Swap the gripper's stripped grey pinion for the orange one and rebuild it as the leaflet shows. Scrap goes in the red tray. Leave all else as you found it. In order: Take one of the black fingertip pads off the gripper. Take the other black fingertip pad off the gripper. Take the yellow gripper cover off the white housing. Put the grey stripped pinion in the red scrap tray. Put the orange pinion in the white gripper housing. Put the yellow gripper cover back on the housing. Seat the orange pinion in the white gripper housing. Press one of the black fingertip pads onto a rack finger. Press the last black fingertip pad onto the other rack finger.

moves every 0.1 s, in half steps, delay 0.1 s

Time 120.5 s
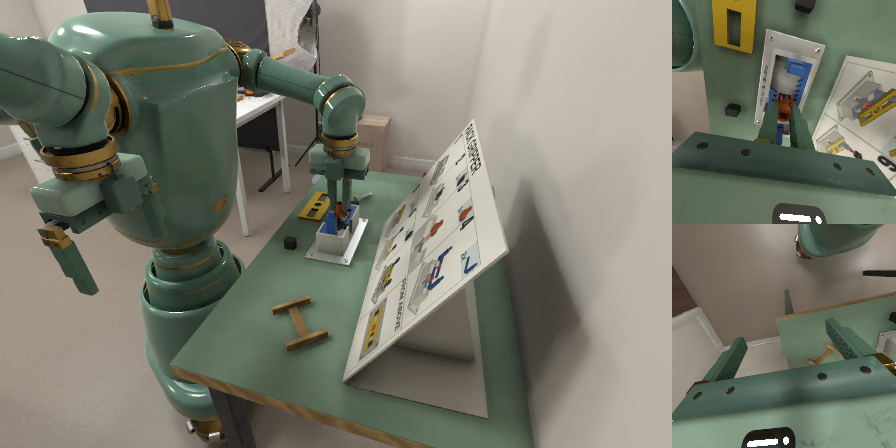C533 R431574341500600500528500596110e365489332 L501595410500600500596500471017e503555480

L499500503
L499502503
L500504500
L499504498
L497504499
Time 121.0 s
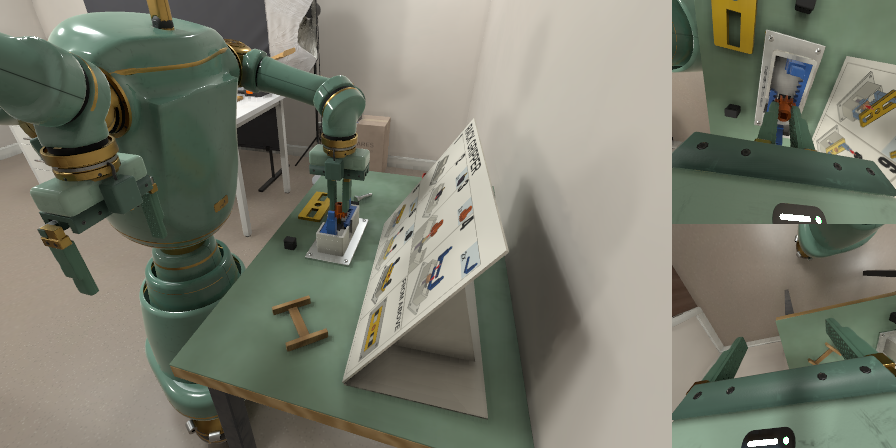C533 R431574341500600500528500596110e365489332 L501595410500600500596500471017e503555480

L498504501
L500506500
L500506500
L498506501
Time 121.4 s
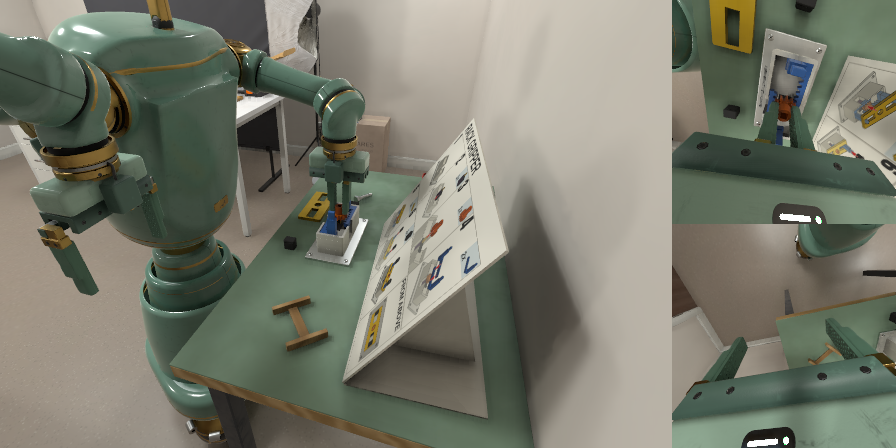C533 R431574341500600500528500596110e365489332 L501596410500600500596500471017e503556480

L498506501
L500506500
L500504500
L500502500
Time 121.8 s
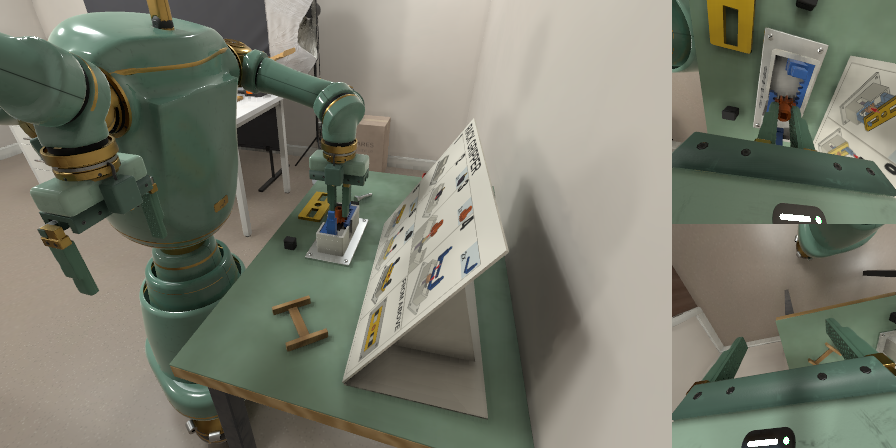C533 R431574341500600500528500596110e365489332 L501598409500600500596500471017e503557480

hold
L500500500
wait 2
L498500501
L498502501
L498504501
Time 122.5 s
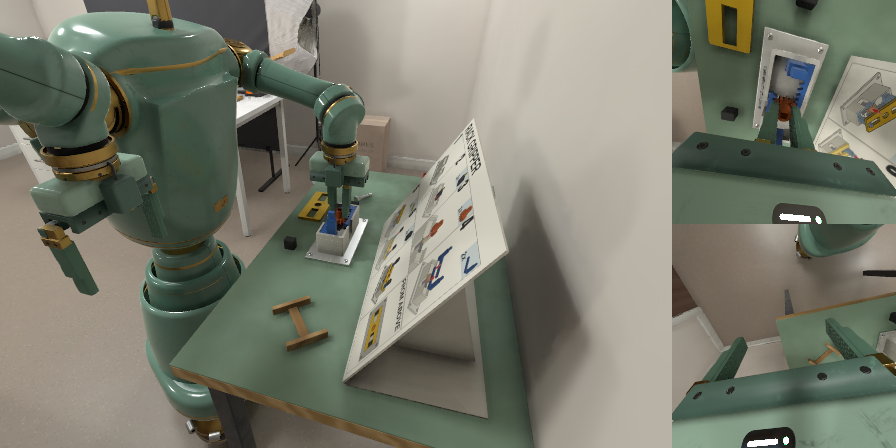C533 R431574341500600500528500596110e365489332 L501598409500600500596500471017e503557480

L500504500
L500506500
L500506500
L500504500
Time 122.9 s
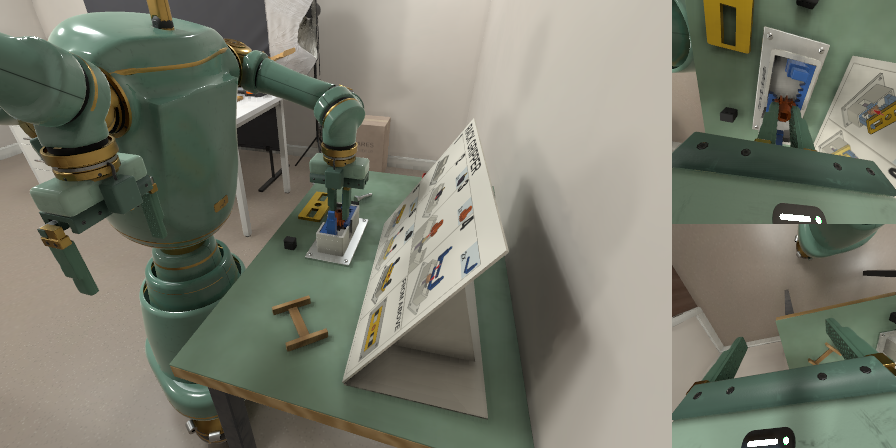C533 R431574341500600500528500596110e365489332 L501600409500600500596500471017e503558480

L500506500
L501508502
hold
L499510503
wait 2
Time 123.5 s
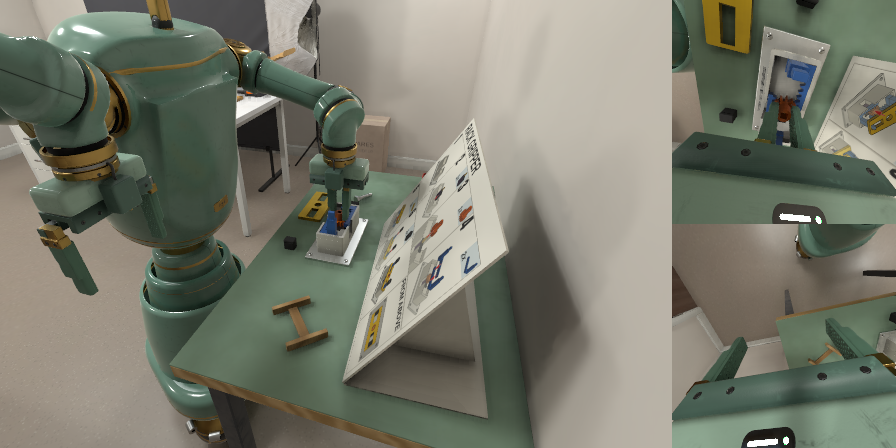C533 R431574341500600500528500596110e365489332 L501600409501600499596499471017e502558480

L499512503
L499514503
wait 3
L499512503
L500508504
L502504504
L502502504
hold
L501500502
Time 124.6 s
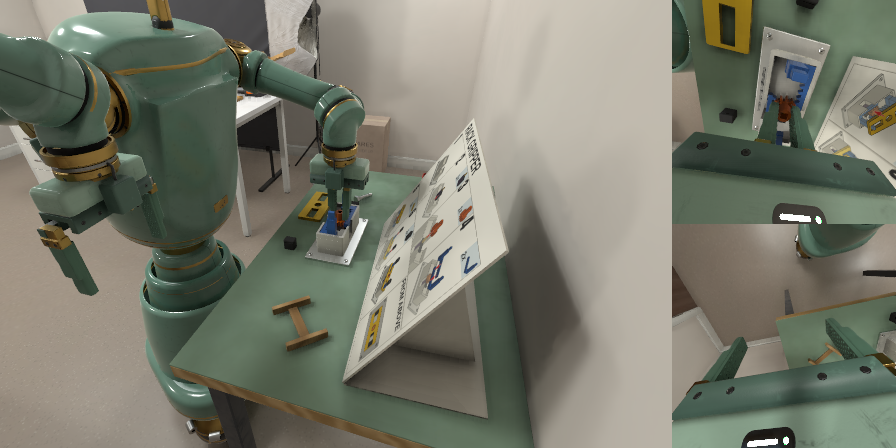C533 R431574341500600500528500596110e365489332 L501600410500600499596500471017e503558480

hold
hold
L501500502500500500509
Le499508498
L501500502500500500509
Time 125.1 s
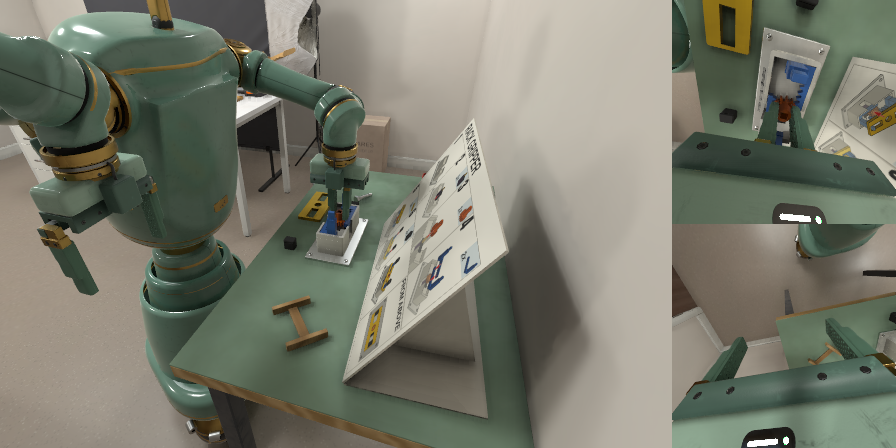C533 R431574341500600500528500596110e365489332 L501600410500600499596500471017e503558480

L500500500502500499509
hold
L500498500
L500496500
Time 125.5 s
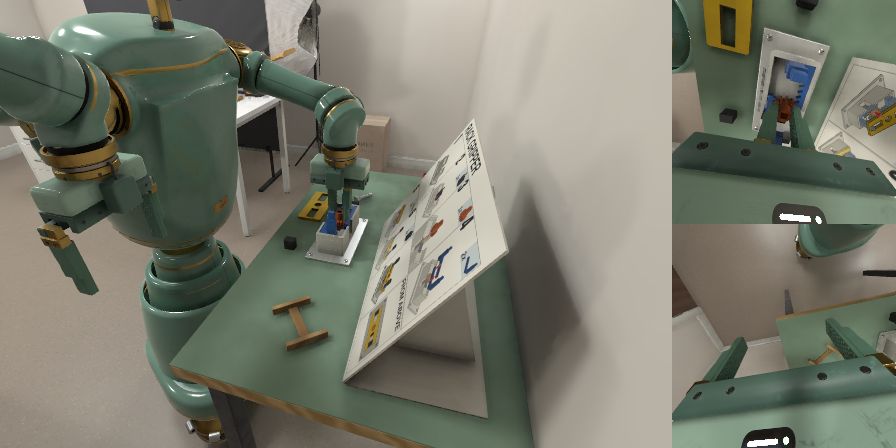C533 R431574341500600500528500596110e365489333 L501600410500600500596500471018e502559480

hold
L500496500
L500496500
L500496500
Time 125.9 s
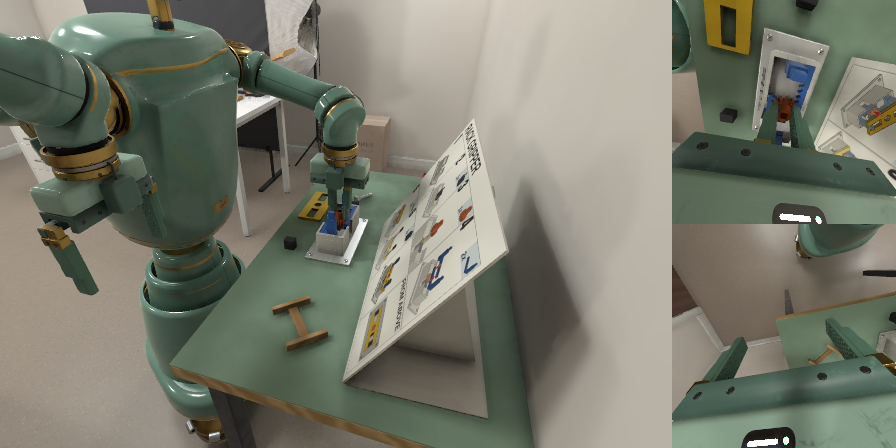C533 R431574341500600500528500596110e365489333 L501599410500600500596500471018e503559480

hold
hold
hold
L498498501499500498490
hold
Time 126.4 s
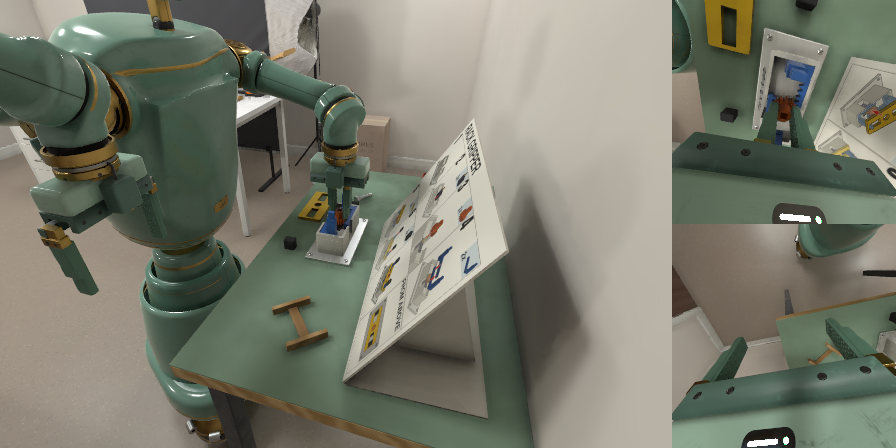C533 R431574341500600500528500596110e365489333 L501599410500600500596500471018e503558480

hold
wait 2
L500498500
L500496500
L499492498
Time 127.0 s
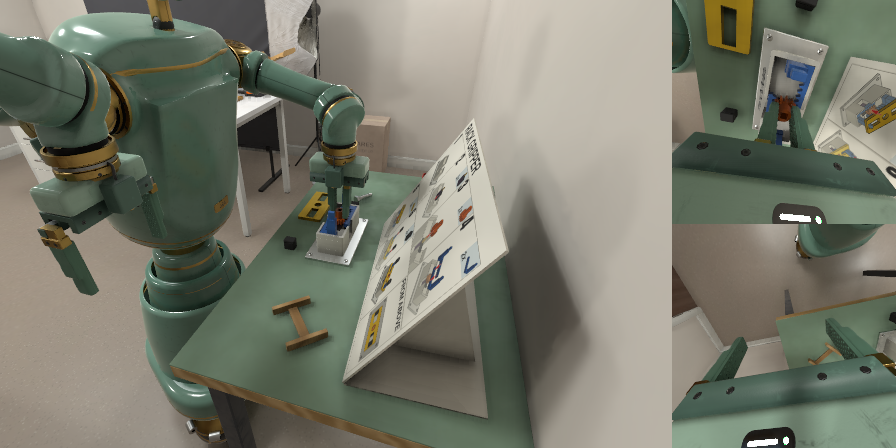C533 R431574341500600500528500596110e365489333 L501599410501600500596499471017e503558480

L499488498
L500488500
L500488500
L500490500
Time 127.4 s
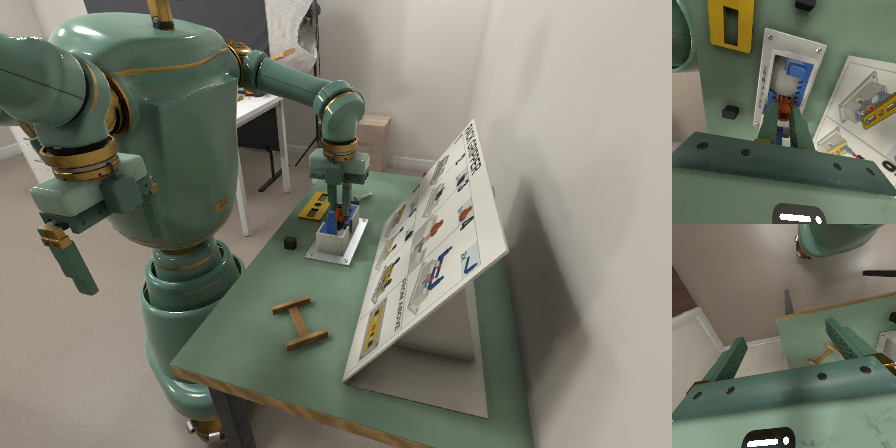C533 R431574341500600500528500596110e365489333 L501597409501600500596499471017e503557479

L500492500
hold
hold
L499498503
hold
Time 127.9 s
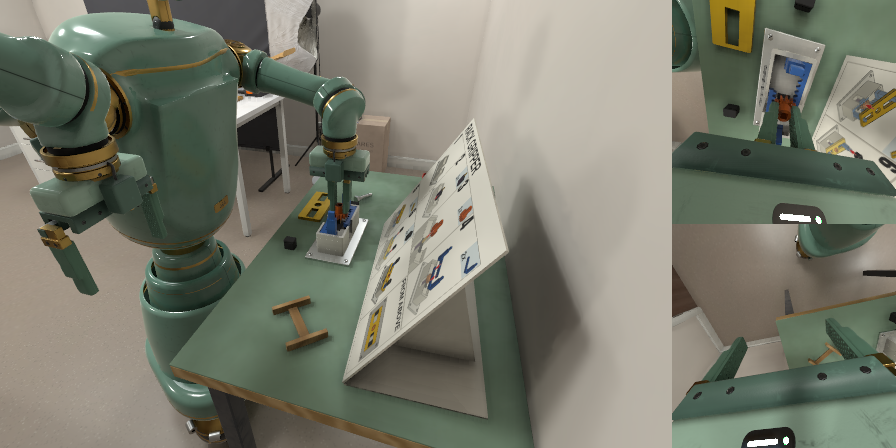C533 R431574341500600500528500596110e365489333 L501595409501600500596499471017e503555479

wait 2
L498500501
L498502501
hold
L498504501
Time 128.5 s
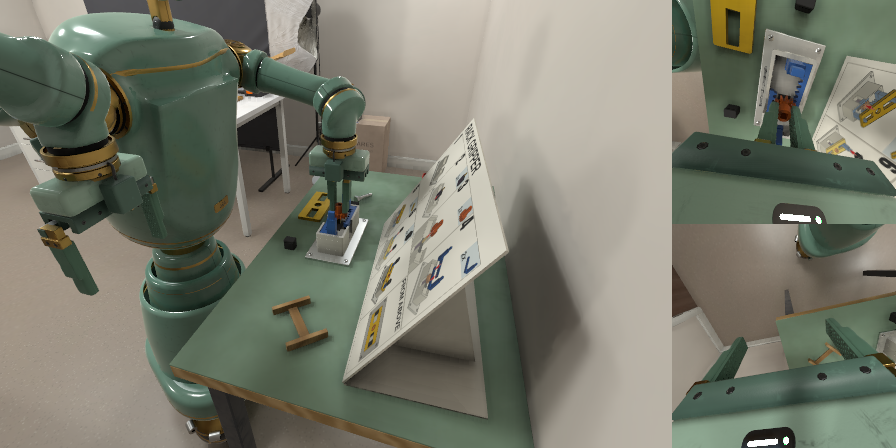C533 R431574341500600500528500596110e365489333 L501596410501600500596499471017e503555480

L498504501
L499506503
L499506503
L498508501
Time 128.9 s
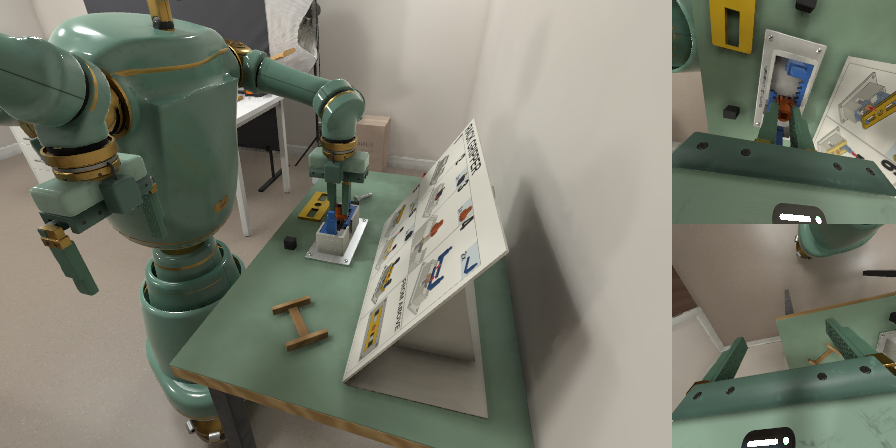C533 R431574341500600500528500596110e365489333 L501596410501600500596499471017e503556480

L500512500501500502500
L500510500
L498508501
L498508501
